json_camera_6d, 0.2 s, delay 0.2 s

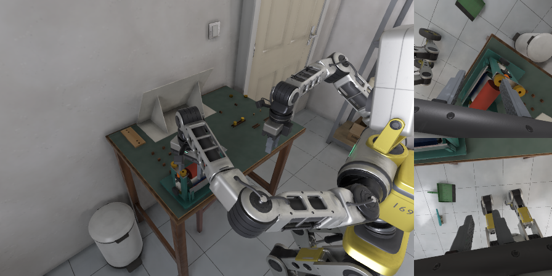R 226 30 827, -2 76 64, 64 -48 59, 32. L -54 107 775, -2 76 65, -87 -34 36, 60. Base. Camera 805, 2 -76 -65
{"right": {"position": [0.226, 0.030, 0.827], "rotation": [-0.765, -0.425, 0.485, 0.644, -0.484, 0.592], "gripper": 0.032}, "left": {"position": [-0.054, 0.107, 0.775], "rotation": [-0.494, 0.555, -0.669, -0.869, -0.337, 0.362], "gripper": 0.060}, "base": [0.000, 0.000, 0.000]}

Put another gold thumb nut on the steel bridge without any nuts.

{"right": {"position": [0.225, 0.030, 0.826], "rotation": [-0.765, -0.425, 0.484, 0.644, -0.485, 0.591], "gripper": 0.032}, "left": {"position": [-0.053, 0.108, 0.773], "rotation": [-0.493, 0.557, -0.668, -0.869, -0.338, 0.360], "gripper": 0.060}, "base": [0.009, 0.000, -0.001]}
